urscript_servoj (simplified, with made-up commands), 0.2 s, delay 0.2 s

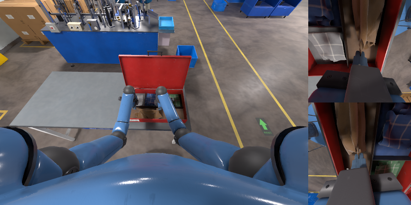R joints -20 21 79 1 -102 -78, 525 -50 894, -4 0 -100, 99 15 -4, 2. L joints -6 17 86 0 -105 -96, 528 168 898, -3 0 -100, -98 21 3, 2. Torso joints 759. Base. Head 0 58. Camera 99 0 1671, 53 0 -85, 0 -100 0
right: servoj([-0.3524, 0.3618, 1.3872, 0.0104, -1.7834, -1.3683])
right: rq_move(249)
left: servoj([-0.1026, 0.2937, 1.5012, 0.0063, -1.8291, -1.6755])
left: rq_move(249)
set_torso([0.759])
set_base([0.000, 0.000, 0.0000])
set_head([-0.0011, 1.0128])

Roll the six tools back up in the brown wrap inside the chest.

right: servoj([-0.3411, 0.3924, 1.3143, 0.0250, -1.7607, -1.4040])
right: rq_move(252)
left: servoj([-0.0998, 0.3245, 1.4292, 0.0080, -1.8119, -1.7015])
left: rq_move(255)
set_base([0.000, 0.000, 0.0001])
